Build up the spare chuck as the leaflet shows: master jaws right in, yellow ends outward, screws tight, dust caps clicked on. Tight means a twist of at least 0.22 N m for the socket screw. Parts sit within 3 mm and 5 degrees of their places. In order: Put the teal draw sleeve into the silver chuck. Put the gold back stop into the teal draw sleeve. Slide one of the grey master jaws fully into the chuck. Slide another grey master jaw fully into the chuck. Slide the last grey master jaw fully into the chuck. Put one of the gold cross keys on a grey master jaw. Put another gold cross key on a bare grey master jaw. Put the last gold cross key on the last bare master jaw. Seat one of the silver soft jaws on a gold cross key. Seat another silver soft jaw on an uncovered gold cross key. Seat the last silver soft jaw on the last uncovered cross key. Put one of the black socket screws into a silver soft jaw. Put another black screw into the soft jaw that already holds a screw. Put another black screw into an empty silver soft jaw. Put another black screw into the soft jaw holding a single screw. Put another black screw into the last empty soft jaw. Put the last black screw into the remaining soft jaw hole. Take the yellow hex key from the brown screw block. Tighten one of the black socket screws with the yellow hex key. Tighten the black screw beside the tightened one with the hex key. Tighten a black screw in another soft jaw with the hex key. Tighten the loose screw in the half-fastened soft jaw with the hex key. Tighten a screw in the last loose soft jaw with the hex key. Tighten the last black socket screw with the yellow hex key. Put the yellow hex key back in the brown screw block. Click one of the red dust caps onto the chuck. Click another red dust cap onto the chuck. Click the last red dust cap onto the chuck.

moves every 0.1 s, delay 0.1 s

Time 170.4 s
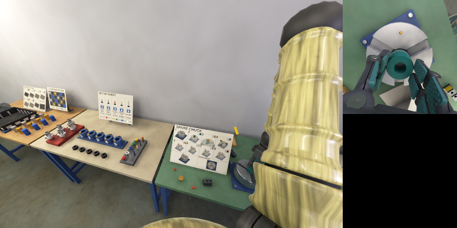C534 R633666355501600497413499451049e593495345

R500503499
R499503501
R499503500
R499503499
R499503499500500500500
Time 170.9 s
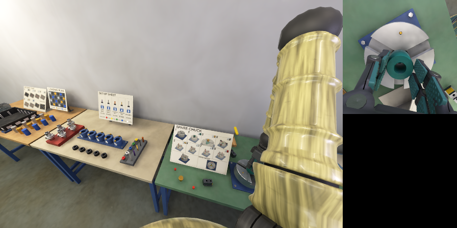C534 R633669355501600496413499451049e594498347

R499503499
R500503499
R499502499
R499502499
R499503499
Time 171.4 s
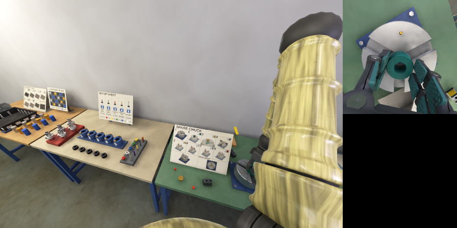C534 R633672355501600496413499451049e597500348

R499503499
R499503500
R499503500
R499503499
R500502499
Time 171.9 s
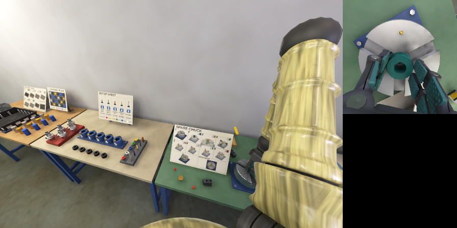C534 R633676356501600496413499451049e599502349

R500502499
R499503499
R499503500
R499501500
R499497499
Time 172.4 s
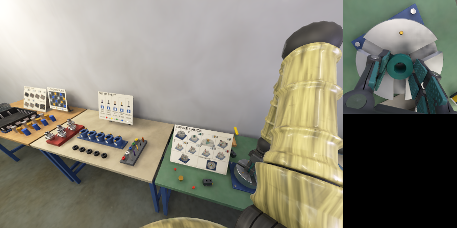C534 R633678355501600497413499451049e602504349

hold
hold
hold
hold
hold
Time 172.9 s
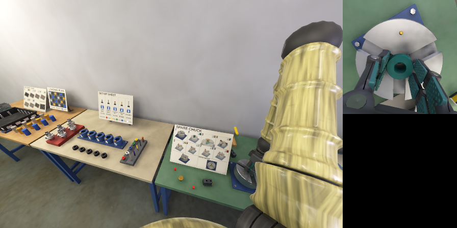C534 R633678355501600496413499451049e602504349

R499499500500500500513
hold
R500499500
hold
R500498500
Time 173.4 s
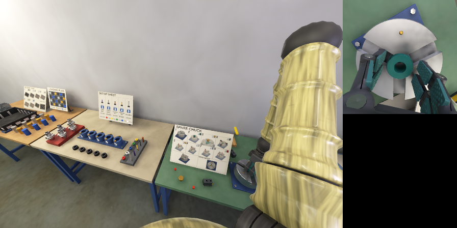C534 R633678356501600496413499451062e602504349

R499492499
R499484499
R499477499
R499475499
R499479500
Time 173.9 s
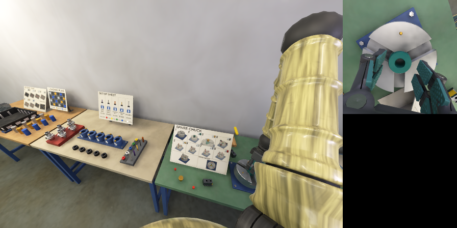C534 R633670356501600497413499450062e598500347

R500486500
R500493500
R500498500
hold
hold
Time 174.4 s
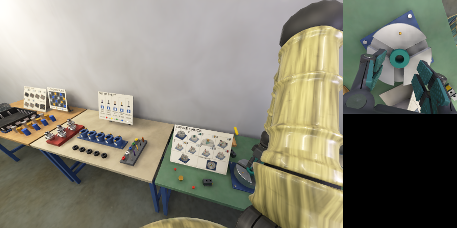C534 R633665356501600496413499451062e593495346

hold
hold
R500500500
hold
R500500500
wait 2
B501500498
B506500488
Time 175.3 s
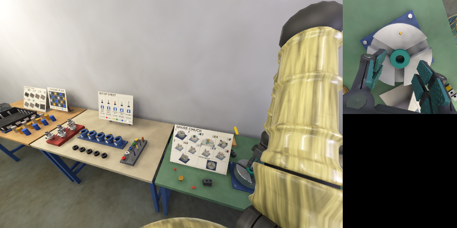C534 R633666356501600496413499451062e593495346

B513500471
R501500500 B521499455
B526499444
R501500499 B528499441
B526499444
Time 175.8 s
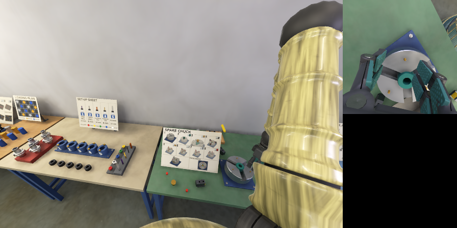C534 R633666355501600496413499451062e591495346

R499499499 B521499454
B513500471
R499499500 B507500486
B507500484
B511500469
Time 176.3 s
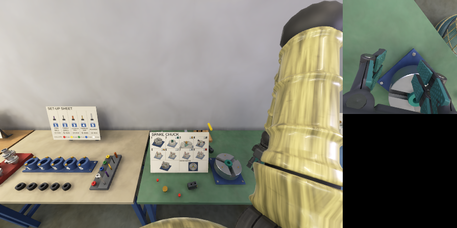C534 R633666356501600496413499450062e593495346

B517499454
R501501499 B521499443
R501501499 B522499440
R500499499 B520499444
R499498499 B517499455
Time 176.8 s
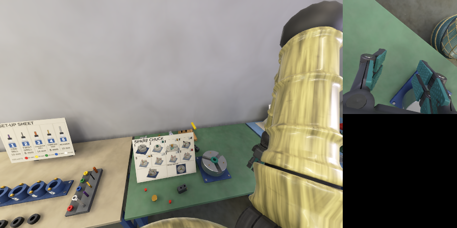C534 R633666355501600496413499451062e591495346

B511499471
R498499500
R498499501
hold
hold
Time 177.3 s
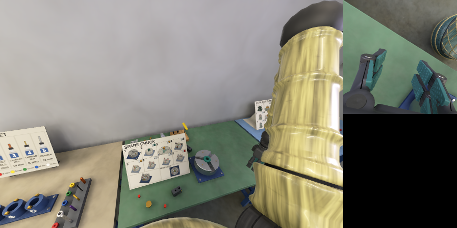C534 R633666356501600496413499451062e593495346

hold
hold
hold
hold
R490499497500499500490 B500500500
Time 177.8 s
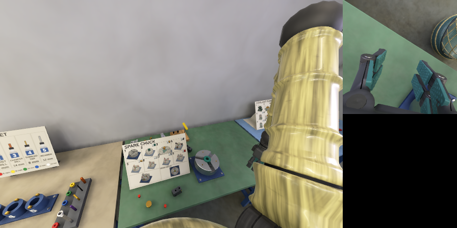C534 R633666356501600496413499451062e593495346

R478498494
R464497491500498500500
R453497487500497500500
R444497484500496500500
R440496484500495500500
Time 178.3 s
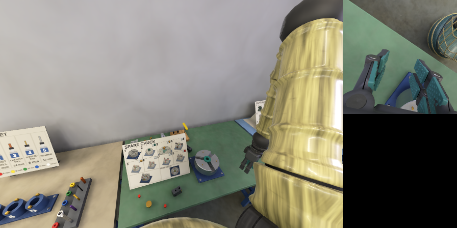C534 R616665351501600496415499447052e590491344

R439496484500494500500
R439497485500494501500
R441497491501493501500
R443497500501493501500
R443497508500493501500
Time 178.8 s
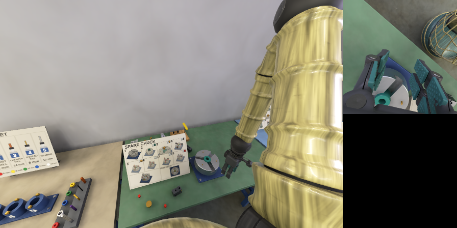C534 R584663345502600498422500438052e581486342

R440497513500493501500
R435497512500492501500
R432497508500492501500
R428497503501492502500
R425497497501492502500
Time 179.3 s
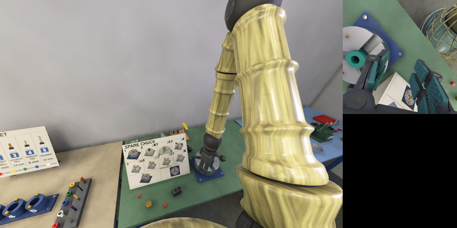C534 R549662350503600498431500427052e550484346

R424497490500492501500
R423497484500492501500
R424498476500493502500
R429500470500493502500
R436503465500493502500e459503481
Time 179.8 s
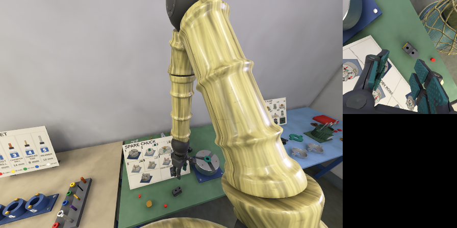C534 R509661341502600499443501418052e513483337

R441505462500493502500e468505486
R449509459500494502500e477510497
R455513459500494502500e484517510
R461522465499494502500e489529526
R466530472499495501500e489540535
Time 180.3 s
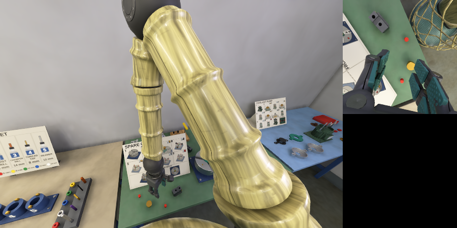C534 R481666320501600501453501412052e492488329

R474536484499497501500e492547540
R483536493500498501500e495547539
R492529498e501539533
R498520499e504528524
R500511500e504515514
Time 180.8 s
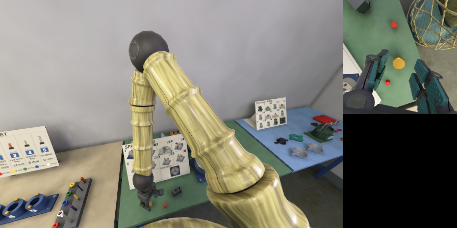C534 R471683313501600500457501410052e485510345

R499504500500500501500
R499500500
hold
hold
hold
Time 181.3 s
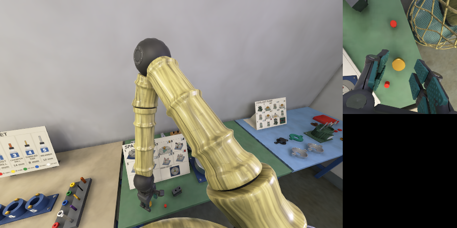C534 R471685314500600500457500410052e486514349

R495500502
R491500503500499500500
R492499502
hold
R500500500
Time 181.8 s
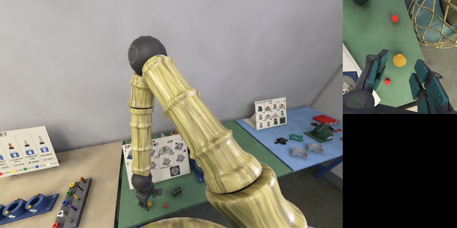C534 R468685315500600500458500409052e484512346

hold
hold
hold
R499506500
R499513500
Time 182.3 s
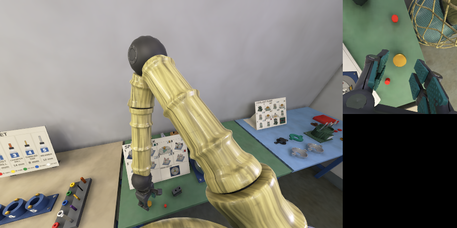C534 R468685315500600500458500409052e484512346

R500519500
R500520501
R499517500
R500512499
R500507499
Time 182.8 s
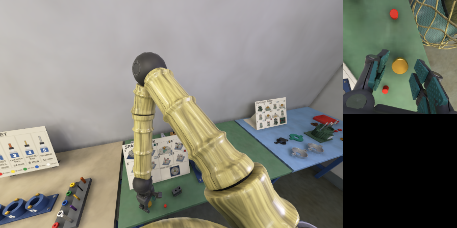C534 R468694315500600500458500409052e483523352

hold
hold
hold
R500499500500500500460
R500500500500500500460
R500500500500500500460
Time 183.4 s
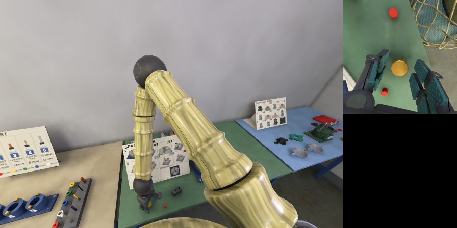C534 R468696315500600500458500409052e483525354

R500500500500500500471
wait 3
R500499500
R500494500
R500484500e502481491
R502470501500501500500e504464481
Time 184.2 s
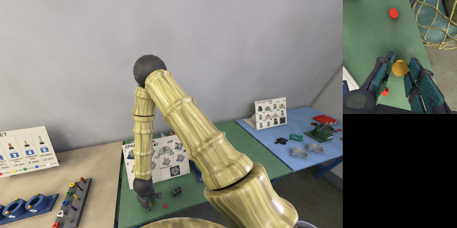C534 R468695315500600500458500409029e483524353

R506456503500502500500e506446468
R514448508500503500500e510436458
R524447515499504500500e514434452
R533452523499505499500e517441453
R538460530500505499500e513452454
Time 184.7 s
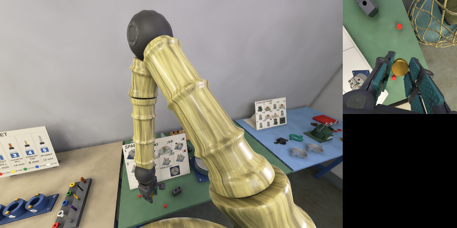C534 R474672319500600500454500411029e489497337

R542470537500505500500
R547478541500506500500
R551484541501506499500
R556490538501506499500
R560494533501506499500
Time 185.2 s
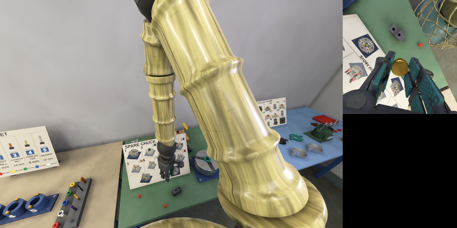C534 R498656338499600500445499416029e500479324

R562498528501506499500
R561500526501506498500
R558501529500506498500
R556502533500506499500e520508517
R556504535500505499500e520511519
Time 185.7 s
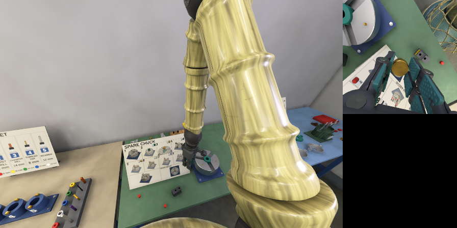C534 R529655354499600500436500423029e522479335

R556507536501505499500e522513521
R556509535501504498500e523516522
R550512531501503498500e525518523
R541517525501503499500e525521524
R527520517e524520521
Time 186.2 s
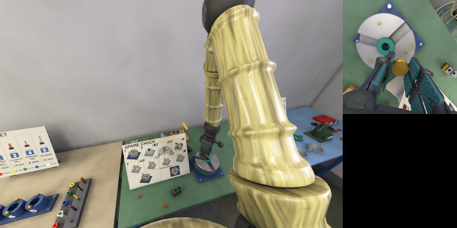C534 R558659372499600500430500428029e536486346

R513520508e521517517
R504514501e514511511
R500506499500500499500e507505505
Re503501501
hold
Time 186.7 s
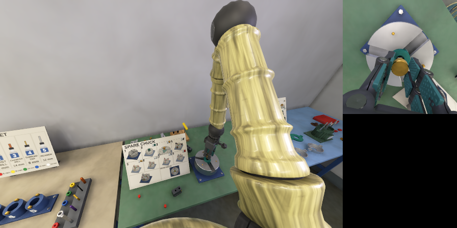C534 R566667376500600501429500430029e545494354

hold
R500500500
R500502500
R499503500
R499503499
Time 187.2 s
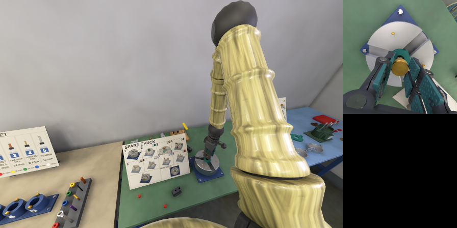C534 R566668377500600500429500430029e545494355

R500503499500500499500
R500504499
R499504500
R500505500
R500505500
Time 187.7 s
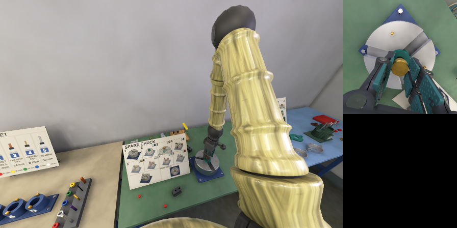C534 R565670376501600500429501430029e546496356

R500505499
R500505499
R499505500
R499505500
R499505500
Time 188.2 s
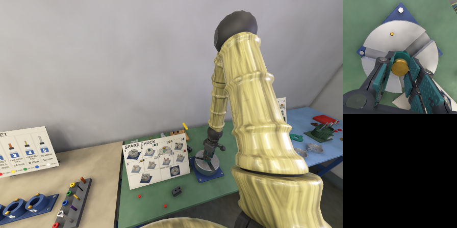C534 R566673376501600500429501430029e549498358

R500505499
R500504499
R500502500
hold
R499500500
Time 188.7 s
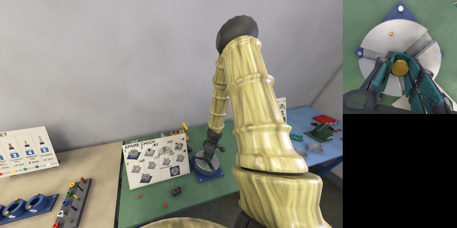C534 R566676376501600500429501430029e551500360

hold
hold
hold
R500500499500500500521
hold
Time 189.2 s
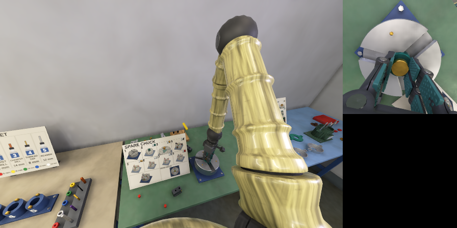C534 R566676377501600500429501430029e551500360

hold
hold
R499500500
hold
R500494500
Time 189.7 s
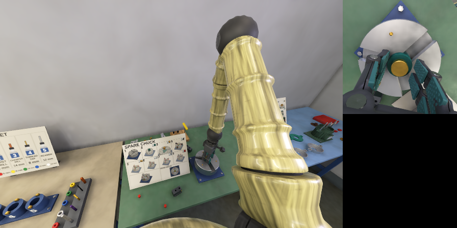C534 R566676376501600500429501430050e552500360

R500483501e483487490
R495475510500501500500e462485486
R487471526e439490486
R480476543500501500500e428502491
R475487555500501500500e433516499
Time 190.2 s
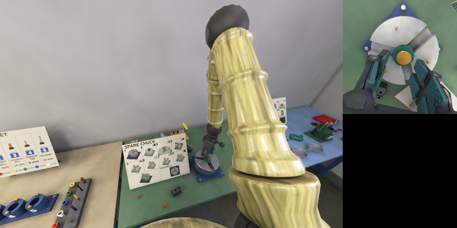C534 R563666382501600501428501430050e536495355

R473497561500502500500e443526505
R471500561500502500500e453530507
R468508548500502500500e464530508
R466522528500502500500e475529510
R473535511e488529513
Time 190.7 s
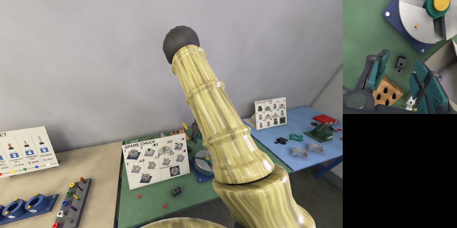C534 R548664411501600499426500433050e507508356

R486542503501501501500e502528517
R497540500e510524518
R501530499
R500517499
R499506498
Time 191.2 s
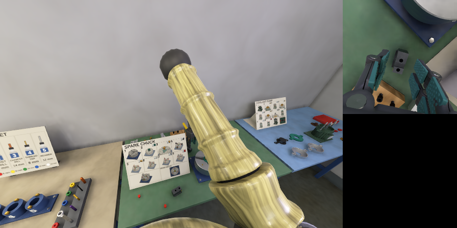C534 R541683414500600499425500434050e505522364

hold
hold
R501500500
hold
hold
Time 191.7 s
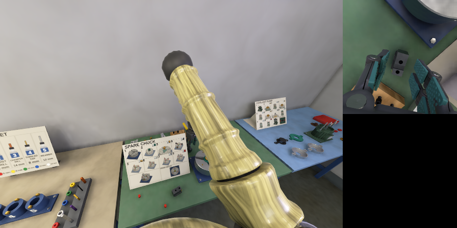C534 R541685414500600500425500434050e506523365

R500500500
hold
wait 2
R497505501
R494511503
R494516503
